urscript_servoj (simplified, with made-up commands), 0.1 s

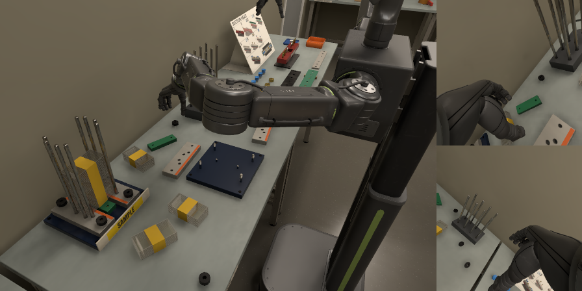R joints 6 122 18 116 109 -64 35, 435 -322 396, 0 0 -100, 100 0 0, 81, tips 13 -10 103, 18 89 104, 3 89 105, -11 90 102, -24 88 86. L joints 103 47 -106 101 71 -56 49, 587 166 188, -1 0 -100, -97 24 1, 53, tips 13 -7 105, 18 -72 105, 3 -73 105, -10 -73 102, -23 -75 92. Torso joints 755. Base. Camera 103 882 691, 33 -72 -61, -91 -42 1
right: servoj([0.1133, 2.1267, 0.3149, 2.0273, 1.9048, -1.1255, 0.6147])
right: rq_move(0)
right: set_thumb([0.013, -0.010, 0.103])
right: set_index([0.018, 0.089, 0.104])
right: set_middle([0.003, 0.089, 0.105])
right: set_ring([-0.011, 0.090, 0.102])
right: set_little([-0.024, 0.088, 0.086])
left: servoj([1.8028, 0.8147, -1.8455, 1.7656, 1.2319, -0.9693, 0.8576])
left: rq_move(89)
left: set_thumb([0.013, -0.007, 0.105])
left: set_index([0.018, -0.072, 0.105])
left: set_middle([0.003, -0.073, 0.105])
left: set_ring([-0.010, -0.073, 0.102])
left: set_little([-0.023, -0.075, 0.092])
set_torso([0.755])
set_base([0.000, 0.000, 0.0000])

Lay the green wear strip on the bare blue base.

left: servoj([1.7039, 0.7402, -1.8489, 1.5956, 1.2616, -0.8482, 0.7001])
left: rq_move(86)
left: set_thumb([0.013, -0.006, 0.105])
left: set_little([-0.023, -0.074, 0.091])
set_base([0.000, 0.000, -0.0004])
